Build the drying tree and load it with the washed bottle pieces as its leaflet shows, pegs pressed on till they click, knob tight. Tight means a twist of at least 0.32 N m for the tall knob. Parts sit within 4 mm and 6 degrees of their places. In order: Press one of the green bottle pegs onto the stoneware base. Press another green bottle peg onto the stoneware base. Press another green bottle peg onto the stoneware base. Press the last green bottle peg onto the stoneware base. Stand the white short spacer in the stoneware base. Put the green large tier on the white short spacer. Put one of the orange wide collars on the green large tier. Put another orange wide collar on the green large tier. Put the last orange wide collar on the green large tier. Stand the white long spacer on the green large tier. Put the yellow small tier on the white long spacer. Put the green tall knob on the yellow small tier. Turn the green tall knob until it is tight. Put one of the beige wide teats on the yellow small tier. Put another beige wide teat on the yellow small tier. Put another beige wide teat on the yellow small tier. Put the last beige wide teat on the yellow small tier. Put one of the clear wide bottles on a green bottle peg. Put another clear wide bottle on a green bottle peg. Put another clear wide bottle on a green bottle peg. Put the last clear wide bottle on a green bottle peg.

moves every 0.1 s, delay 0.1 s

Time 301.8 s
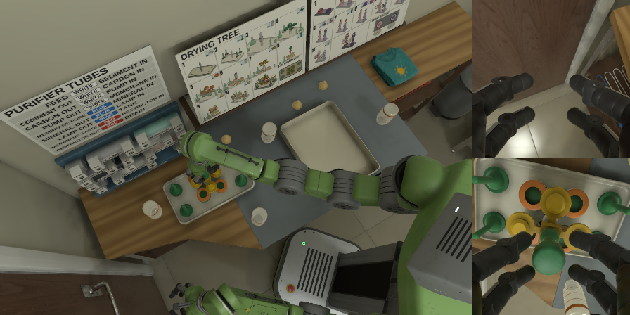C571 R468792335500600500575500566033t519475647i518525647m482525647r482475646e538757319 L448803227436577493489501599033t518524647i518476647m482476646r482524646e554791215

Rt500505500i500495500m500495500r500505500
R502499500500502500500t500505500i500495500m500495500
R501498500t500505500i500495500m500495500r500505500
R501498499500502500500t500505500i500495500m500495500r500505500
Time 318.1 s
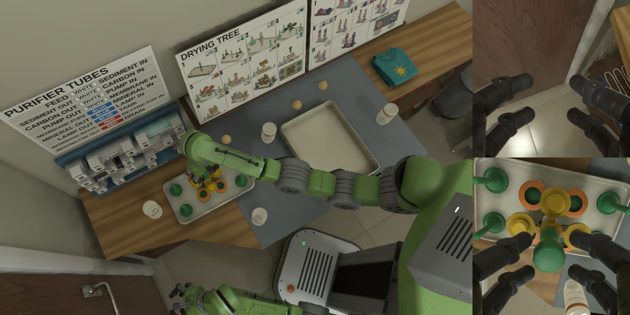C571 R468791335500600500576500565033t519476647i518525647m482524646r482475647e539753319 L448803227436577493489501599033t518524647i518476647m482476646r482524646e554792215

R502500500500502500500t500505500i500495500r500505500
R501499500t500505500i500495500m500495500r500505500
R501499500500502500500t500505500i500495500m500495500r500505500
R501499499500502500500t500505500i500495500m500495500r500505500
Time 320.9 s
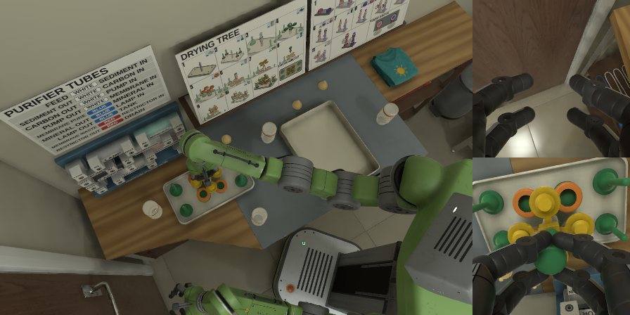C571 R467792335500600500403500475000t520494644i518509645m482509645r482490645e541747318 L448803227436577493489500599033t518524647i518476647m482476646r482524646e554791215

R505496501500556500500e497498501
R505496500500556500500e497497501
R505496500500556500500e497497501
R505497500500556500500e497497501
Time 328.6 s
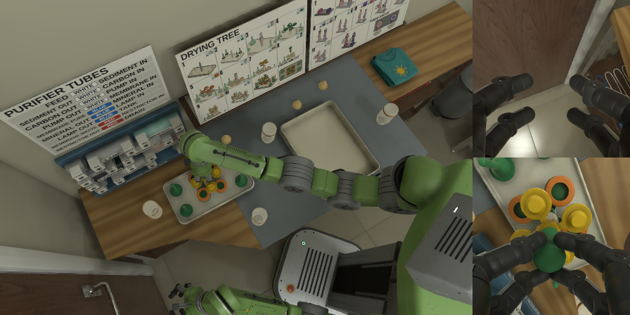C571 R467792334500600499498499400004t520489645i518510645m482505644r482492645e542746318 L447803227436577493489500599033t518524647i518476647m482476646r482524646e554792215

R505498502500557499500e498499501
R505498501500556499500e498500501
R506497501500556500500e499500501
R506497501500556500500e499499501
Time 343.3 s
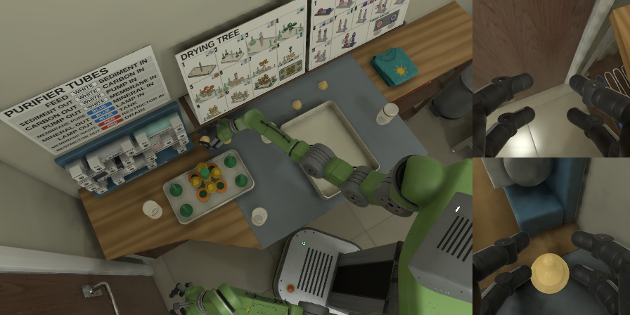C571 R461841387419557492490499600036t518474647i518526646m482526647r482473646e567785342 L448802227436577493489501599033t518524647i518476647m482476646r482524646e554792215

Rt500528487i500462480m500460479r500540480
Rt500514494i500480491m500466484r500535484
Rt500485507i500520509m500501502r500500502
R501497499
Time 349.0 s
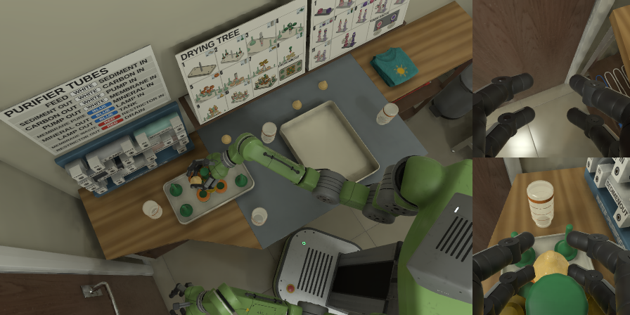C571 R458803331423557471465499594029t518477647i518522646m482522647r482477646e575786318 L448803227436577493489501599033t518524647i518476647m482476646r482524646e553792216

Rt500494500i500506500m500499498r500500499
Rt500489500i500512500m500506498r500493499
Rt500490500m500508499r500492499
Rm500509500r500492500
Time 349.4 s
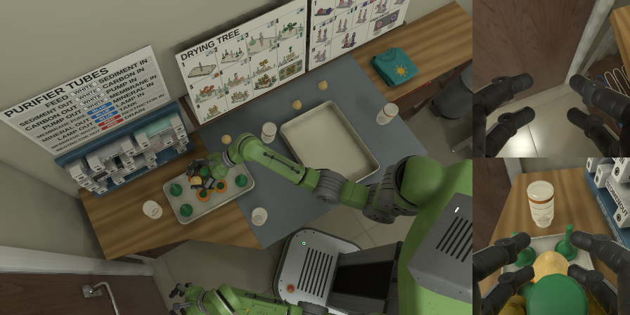C571 R458803330423557471465500594045t518469647i518530647m482525645r482473646e575786318 L448803227436577493489501599033t518524647i518476647m482476646r482524646e553792216

Rm500507501
Rr500497501
hold
hold
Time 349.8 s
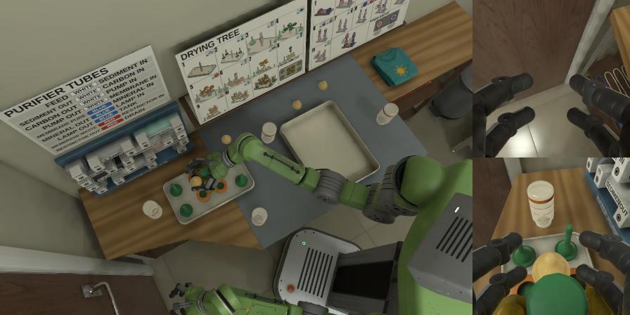C571 R458803330423557471465500594052t518466647i518534646m482533646r482466646e575786318 L448803227436577493489501599033t518524647i518476647m482476646r482524646e553792216

R501485501
R501470502
R502454501
R504447501
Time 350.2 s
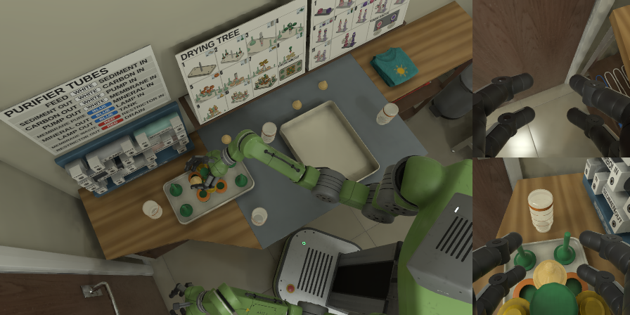C571 R458795331423557471465500594052t518466647i518534646m482533646r482466647e574783319 L448803227436577493489501599033t518524647i518476647m482476646r482524646e553792216

R510446507500501499500
R517457516500503498500
R529479530501505498500
R538500541501506498500
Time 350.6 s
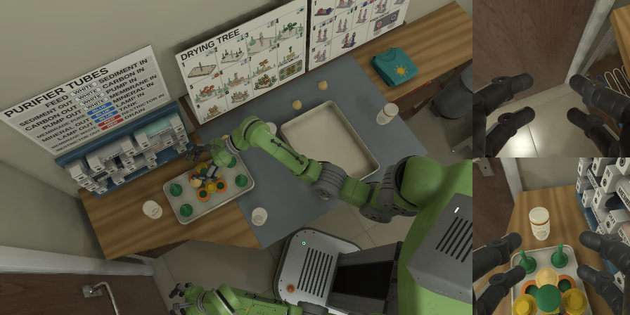C571 R463776335423558474468500595052t518466647i518534646m482533646r482466647e572775321 L448803227436577493489500599033t518524647i518476647m482476646r482524646e553792216

R542515547501506497500
R542520548501507496500
R542525547501507496500
R540530543500507497500
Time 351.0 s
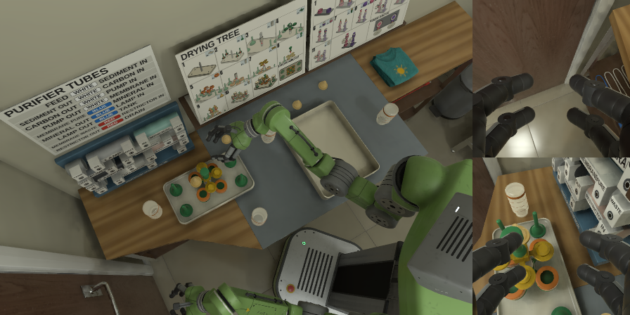C571 R479782355423562482477500597052t518466647i518534646m482533646r482466647e581777324 L448802227436577493489501599033t518524647i518476647m482476646r482524646e553792216

R534539535500505498500
R526545526501504498500
R516542514
R508532505
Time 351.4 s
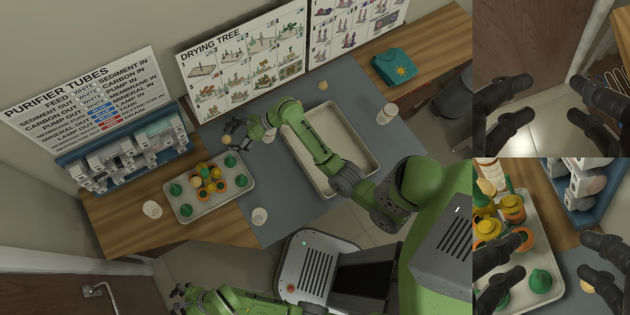C571 R492798368424564487483500599052t518466647i518534646m482533646r482466647e589783324 L448803227436577493489501599033t518524647i518476647m482476646r482524646e553792216

R503518500
R501506499500501500500
hold
hold
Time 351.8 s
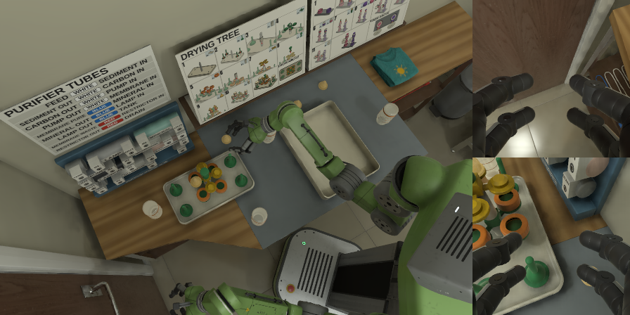C571 R493805369424564488484500599052t518466647i518534646m482533646r482466647e591786323 L448803227436577493489501599033t518524647i518476647m482476646r482524646e553792216

B500500499
B499498491
B496495476
B492491458
B490489444
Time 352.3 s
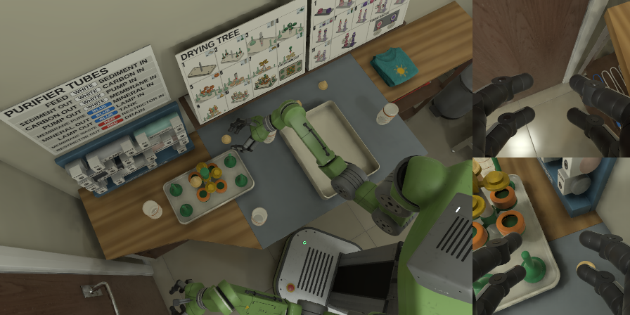C571 R497805372424564490487500599052t518466647i518534646m482533646r482466647e594786324 L448803232436577495492500600033t518524647i518476647m482476646r482524646e553792218

B488487434
B487486430
B487486430
B489487436
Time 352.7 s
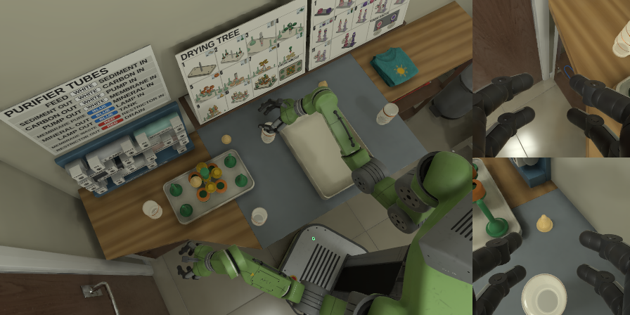C571 R527805394423564504505500600052t518466647i518534646m482533646r482466647e614786329 L454802265436577506510501600033t518524647i518476647m482476646r482524646e555792232

B491489448
B493492463
B496497481
hold
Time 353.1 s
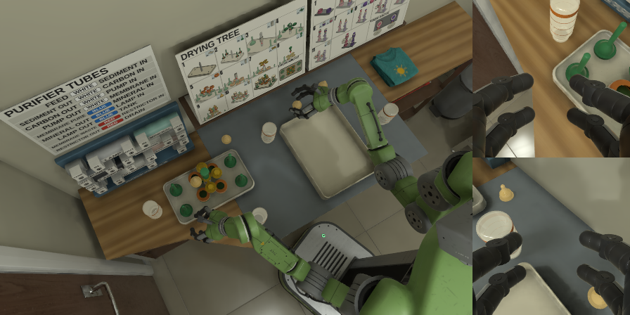C571 R556805409425564515520500598052t518466647i518534646m482533646r482466647e632786330 L464802292437577515525501597033t518524647i518476647m482476646r482524646e558792244

hold
hold
hold
hold
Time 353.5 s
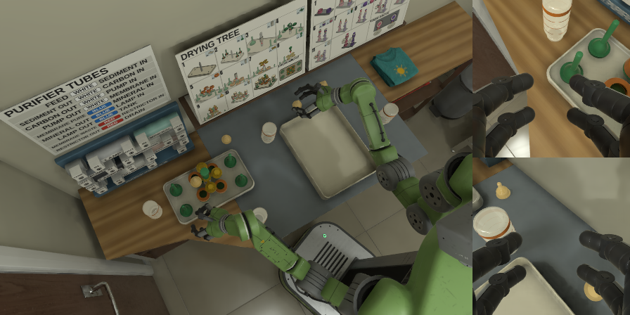C571 R557804409425564516521500598052t518466647i518534646m482533646r482466647e633786330 L464803293438577516526500597033t518524647i518476647m482476646r482524646e558792244

R510503503500501500500 L509496513499503496500t500501500i500499500m500499500r500501500
R516508506500502499500 L515494528498507492500t500507500i500494500m500493500r500507500
R522513509499504499500 L520492541498512493500t500510500i500491500m500490500r500510500
R525516513499505498500 L523491547499515497500i500492500r500508500
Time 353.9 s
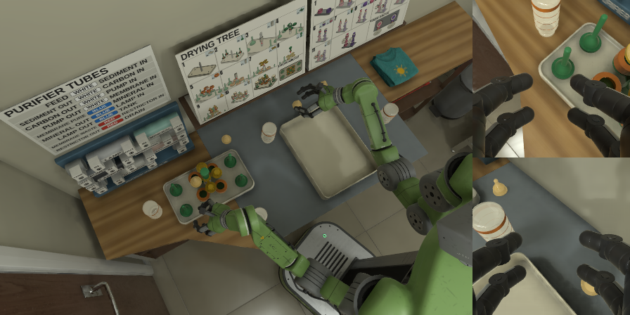C571 R561807411426565518523500597052t518466647i518534646m482533646r482466647e634787330 L468801300444581518532501595040t518528647i518472647m482473646r482528647e555788249

R528517517500505498500 L527490553502517502500
R529516522500505498500 L531489556503518505500
R529516525500505498500 L534493554504520505500
R528515528500505498500 L535497551504521505500
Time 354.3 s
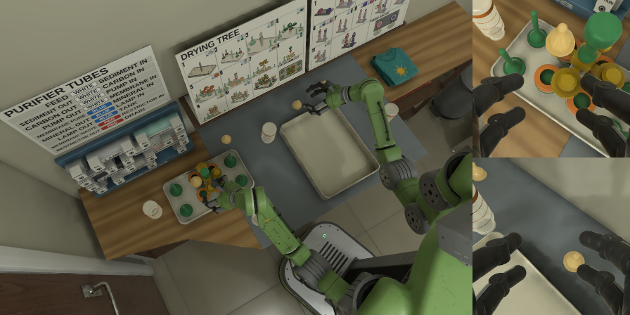C571 R571813417428566522529500596052t518466647i518534646m482533646r482466647e636788331 L478798320448580530551501586052t518534647i518466647m482466646r482534646e557787253

R526514529500504498500 L535504550505522504500
R524513531500504498500 L531508551504521503500
R521512533500504498500 L521513555504519502500
R518511535500504498500 L509515559504516502500
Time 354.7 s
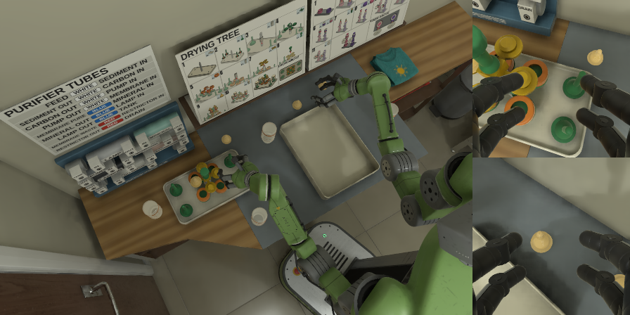C571 R582820430431568525534500594052t518466647i518534646m482533646r482466647e638787339 L492799342455575549574501567052t518534647i518466647m482466646r482534646e559789256

R516510535500504499500 L498518559504513502500
R515510534500504499500 L492521558503510502500
R513509530500503499500 L488526554503504501500
R511508524500503499500 L486531550502498501500
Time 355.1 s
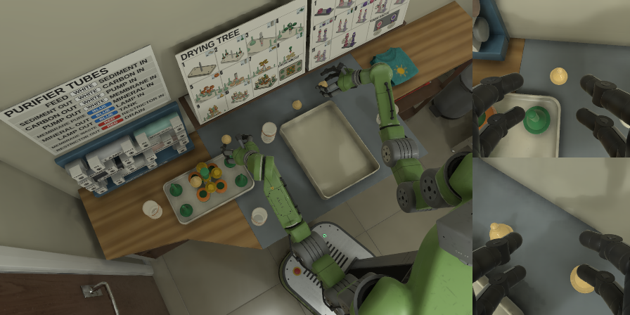C571 R589825445433569528539501592052t518466647i518534646m482533646r482466647e639785350 L494806367463572559585501552052t518534647i518466647m482466646r482534646e555787268

R509506517 L484536540502492501500
R508503512501502499500 L483537530502487501500
R505500506 L486533519501486500500
L489524512501488500500
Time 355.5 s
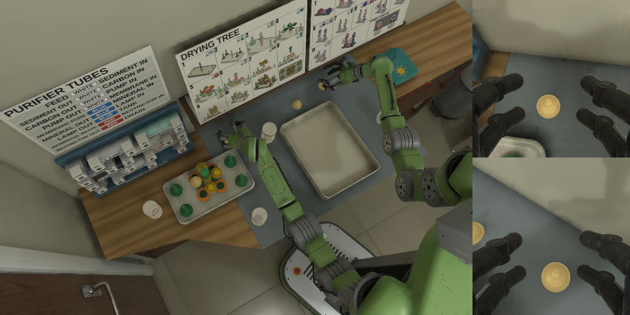C571 R593828454435570529541501591052t518466647i518534646m482533646r482466647e639782358 L487821386458571556580500560052t518534647i518466647m482466646r482534646e550782282

L494513504501493501500
hold
hold
hold
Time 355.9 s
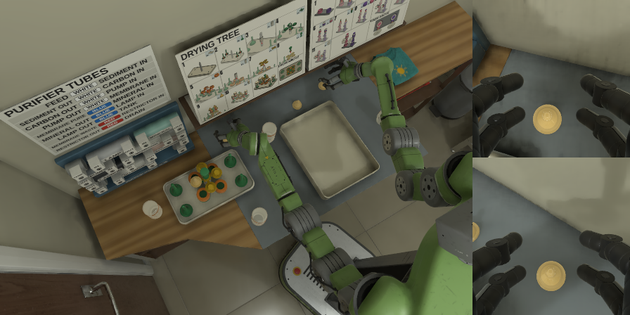C571 R594828454435570530542500591052t518466647i518534646m482533646r482466647e640782358 L485828389452571552573500568052t518534647i518466647m482466646r482534646e549780287

L499499498
hold
R500494499 L500492496
R500485499 L502479492e502502496
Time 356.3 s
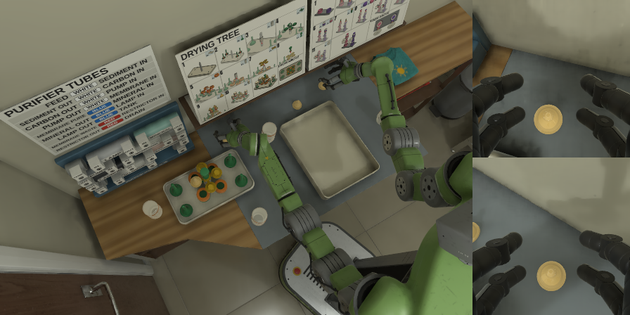C571 R594828454435570530542500591052t518466647i518534646m482533646r482466647e640782358 L484827389451571552573500568052t518534647i518466647m482466646r482534646e549780287

R500482498 L506469484e505508490
R500488498e499497502 L512467474e509511482
L517468465
L522467459
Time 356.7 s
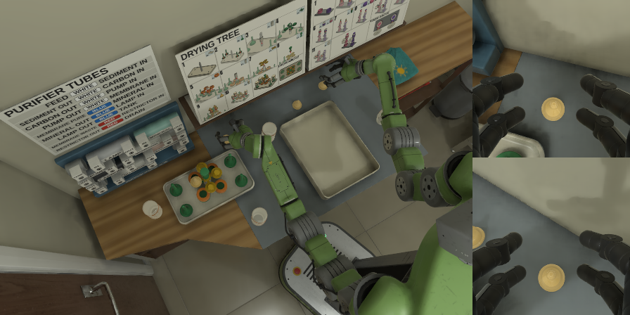C571 R594823454435570530542500591052t518466647i518534646m482533646r482466647e639781358 L488815382451570552573500568052t518534647i518466647m482466646r482534646e552783282

L524467456
L523468455
L520473458
L517480462
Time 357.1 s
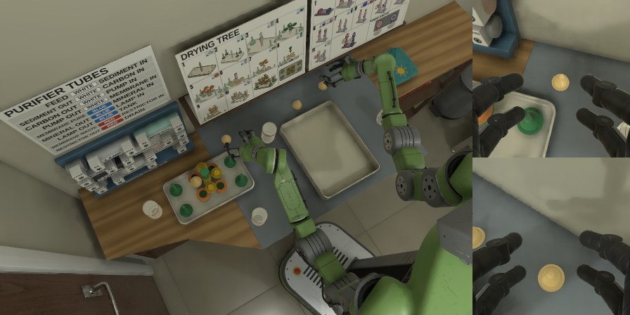C571 R594823454435570530542500591052t518466647i518534646m482533646r482466647e639780358 L497802364451570553573500568052t518534647i518466647m482466646r482534646e559788269

L513493471
L508509482
L504515492
L501510497
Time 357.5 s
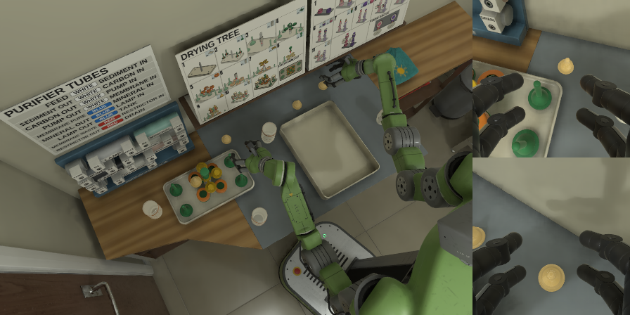C571 R594823454435570530542500591052t518466647i518534646m482533646r482466647e639780358 L502802355451570552573500568052t518534647i518466647m482466646r482534646e563791260

hold
hold
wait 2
L500499498
R500498498 L499499497
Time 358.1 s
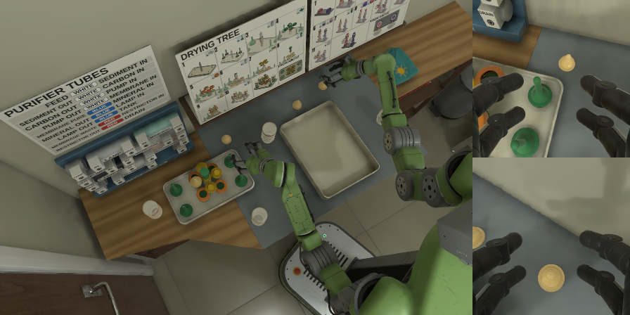C571 R594823454435570530542500591052t518466647i518534646m482533646r482466647e639780358 L502803355451570552573500568052t518534647i518466647m482466646r482534646e563792260

hold
hold
R500499498
hold
B500501499
